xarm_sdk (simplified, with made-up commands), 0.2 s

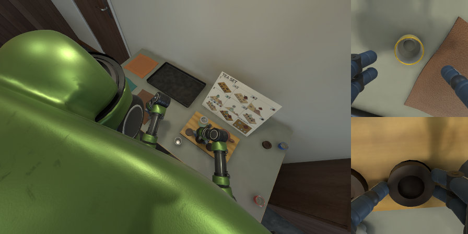R 360 33 43, 0 0 -100, 0 -100 0, 50, tips 0 -33 145, 12 33 147, -12 34 147. L 292 378 108, 0 0 -100, -36 93 0, 79, tips 0 48 145, 12 -47 147, -12 -47 147. Base. Head 37 65. Camera 80 37 892, 33 25 -91, 61 -80 0
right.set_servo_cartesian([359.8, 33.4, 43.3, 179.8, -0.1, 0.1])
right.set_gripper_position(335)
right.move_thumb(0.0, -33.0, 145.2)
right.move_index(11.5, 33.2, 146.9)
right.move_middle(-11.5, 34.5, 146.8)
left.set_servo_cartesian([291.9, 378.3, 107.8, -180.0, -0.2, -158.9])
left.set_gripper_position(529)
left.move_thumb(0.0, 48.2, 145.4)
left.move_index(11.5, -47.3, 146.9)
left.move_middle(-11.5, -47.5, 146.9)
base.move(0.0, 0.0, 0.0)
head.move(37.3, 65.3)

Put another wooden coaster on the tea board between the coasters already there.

right.set_servo_cartesian([359.9, 33.2, 40.7, 179.8, -0.1, 0.1])
right.set_gripper_position(235)
right.move_thumb(0.0, -23.1, 143.3)
right.move_index(11.5, 24.9, 145.7)
right.move_middle(-11.5, 25.9, 145.7)
left.set_servo_cartesian([292.0, 378.3, 107.8, -180.0, -0.2, -158.9])
left.set_gripper_position(530)
left.move_thumb(0.0, 47.8, 145.4)
left.move_index(11.5, -47.1, 146.9)
left.move_middle(-11.5, -47.1, 146.9)
base.move(0.0, 0.1, 0.0)
